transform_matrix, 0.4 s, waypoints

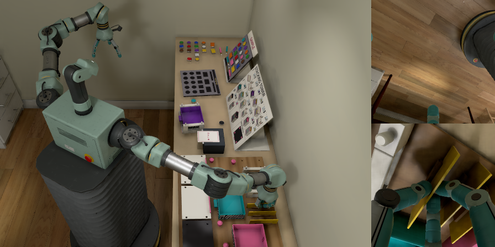R 240 -756 44, 0 0 -100, -86 -51 0, 6, tips 0 -11 147, 9 6 147, -10 6 147. L 561 328 309, 0 0 -100, 0 -100 0, 142, tips 0 82 147, 71 -41 147, -71 -41 147. Base. Camera -588 -769 1391, 60 31 -74, 48 -88 2
right matrix: 0.508 -0.861 -0.004 0.240 -0.861 -0.508 0.002 -0.756 -0.004 0.002 -1.000 0.044; gripper: 0.006; thumb: 0.000 -0.011 0.147; index: 0.009 0.006 0.147; middle: -0.010 0.006 0.147
left matrix: 1.000 0.001 -0.002 0.561 0.001 -1.000 0.000 0.328 -0.002 0.000 -1.000 0.309; gripper: 0.142; thumb: 0.000 0.082 0.147; index: 0.071 -0.041 0.147; middle: -0.071 -0.041 0.147
base: 0.000 0.000 0.000

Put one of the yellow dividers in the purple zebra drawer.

right matrix: 0.501 -0.866 0.005 0.241 -0.866 -0.501 -0.003 -0.755 0.005 -0.002 -1.000 0.059; gripper: 0.000; thumb: 0.000 0.008 0.136; index: -0.011 -0.007 0.131; middle: 0.012 -0.007 0.131
left matrix: 1.000 0.001 -0.001 0.561 0.001 -1.000 0.000 0.328 -0.001 0.000 -1.000 0.309
